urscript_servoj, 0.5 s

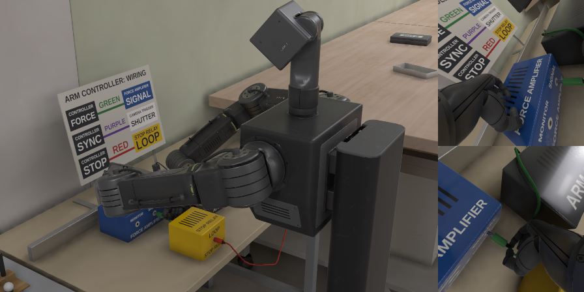R joints 83 27 -118 87 75 -56 164, 536 -100 857, 18 58 -79, 0 -81 -59, 0, tips 15 31 89, 16 46 91, 5 37 59, -9 34 53, -18 33 48. L joints 73 13 -96 61 65 -29 20, 643 -28 907, 10 -9 -99, -76 64 -14, 14, tips 14 -21 88, 14 -58 91, 5 -37 62, -8 -34 55, -18 -33 50. Torso joints 795. Base. Camera -441 1044 1736, 52 -76 -39, -83 -56 -1
servoj([1.4463, 0.4772, -2.0571, 1.5145, 1.3038, -0.9837, 2.8598]) # right
rq_move(255) # right
set_thumb([0.015, 0.031, 0.089]) # right
set_index([0.016, 0.046, 0.091]) # right
set_middle([0.005, 0.037, 0.059]) # right
set_ring([-0.009, 0.034, 0.053]) # right
set_little([-0.018, 0.033, 0.048]) # right
servoj([1.2664, 0.2340, -1.6840, 1.0694, 1.1331, -0.5119, 0.3539]) # left
rq_move(211) # left
set_thumb([0.014, -0.021, 0.088]) # left
set_index([0.014, -0.058, 0.091]) # left
set_middle([0.005, -0.037, 0.062]) # left
set_ring([-0.008, -0.034, 0.055]) # left
set_little([-0.018, -0.033, 0.050]) # left
set_torso([0.795])
set_base([0.000, 0.000, 0.0000])

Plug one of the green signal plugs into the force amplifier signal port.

servoj([1.4374, 0.4624, -2.0457, 1.4638, 1.3285, -0.9826, 2.8167]) # right
set_thumb([0.017, 0.046, 0.082]) # right
set_index([0.018, 0.032, 0.083]) # right
set_middle([0.005, 0.037, 0.055]) # right
set_ring([-0.008, 0.034, 0.050]) # right
set_little([-0.018, 0.034, 0.044]) # right
servoj([1.2498, 0.2229, -1.6859, 1.0414, 1.1375, -0.4896, 0.3401]) # left
rq_move(204) # left
set_thumb([0.017, -0.019, 0.091]) # left
set_index([0.014, -0.059, 0.092]) # left
set_middle([0.005, -0.036, 0.062]) # left
set_little([-0.017, -0.033, 0.050]) # left
set_base([0.000, 0.000, -0.0001])
